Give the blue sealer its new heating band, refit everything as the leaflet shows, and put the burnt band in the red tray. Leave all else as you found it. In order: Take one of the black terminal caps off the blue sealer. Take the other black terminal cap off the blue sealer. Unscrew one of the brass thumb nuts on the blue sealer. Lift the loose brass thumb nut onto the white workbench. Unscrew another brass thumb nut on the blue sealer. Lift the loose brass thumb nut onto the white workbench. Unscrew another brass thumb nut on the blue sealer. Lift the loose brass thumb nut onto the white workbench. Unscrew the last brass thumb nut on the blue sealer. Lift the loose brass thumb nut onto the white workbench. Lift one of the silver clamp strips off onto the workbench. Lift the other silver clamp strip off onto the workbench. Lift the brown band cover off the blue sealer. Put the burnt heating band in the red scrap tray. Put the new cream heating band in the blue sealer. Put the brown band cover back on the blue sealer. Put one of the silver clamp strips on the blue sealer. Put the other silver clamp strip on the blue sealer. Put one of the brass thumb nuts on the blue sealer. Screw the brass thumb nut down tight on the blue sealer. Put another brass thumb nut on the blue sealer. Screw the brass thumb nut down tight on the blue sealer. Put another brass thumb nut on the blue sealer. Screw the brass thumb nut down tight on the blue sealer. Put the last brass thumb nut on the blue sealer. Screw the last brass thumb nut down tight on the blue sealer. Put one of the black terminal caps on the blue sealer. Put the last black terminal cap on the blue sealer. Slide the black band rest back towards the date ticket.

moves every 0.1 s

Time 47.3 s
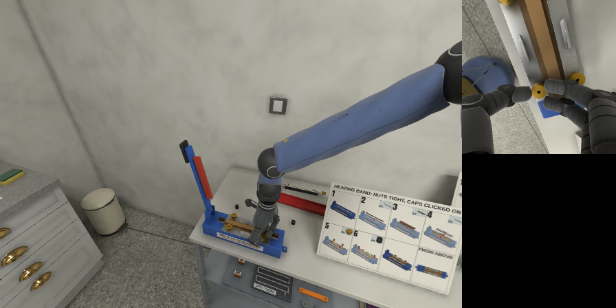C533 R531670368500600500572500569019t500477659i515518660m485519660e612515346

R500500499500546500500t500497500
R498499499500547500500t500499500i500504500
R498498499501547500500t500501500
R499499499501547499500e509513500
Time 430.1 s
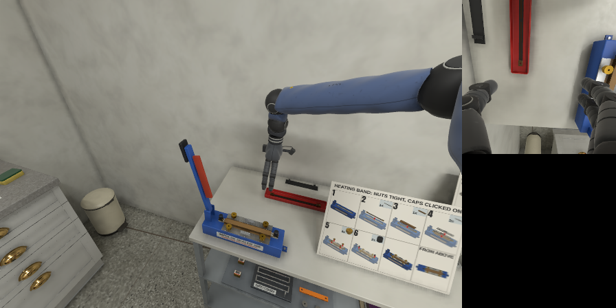C533 R547643430500600501466501406142t500417676i515582678m485581678e612523348

R494495498
hold
hold
hold
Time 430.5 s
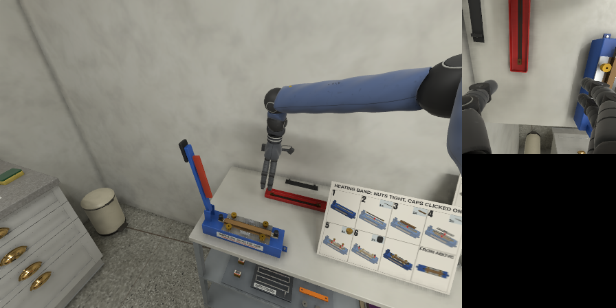C533 R546642430500600500466500406142t500417676i515582678m485581678e611523348

hold
hold
hold
hold
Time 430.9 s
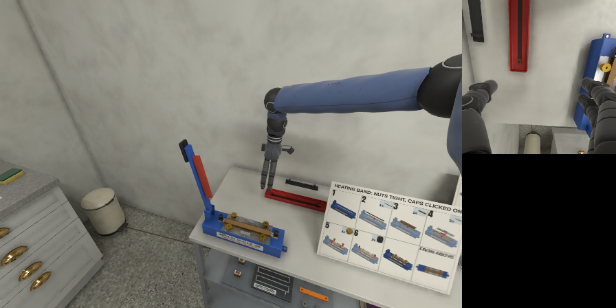C533 R546642430500600500466500406142t500417676i515582678m485581678e612523348

hold
hold
hold
hold
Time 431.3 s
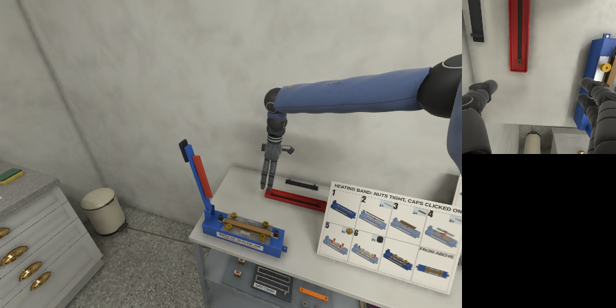C533 R546642430500600500466500406142t500417676i515582678m485581678e611523348

done
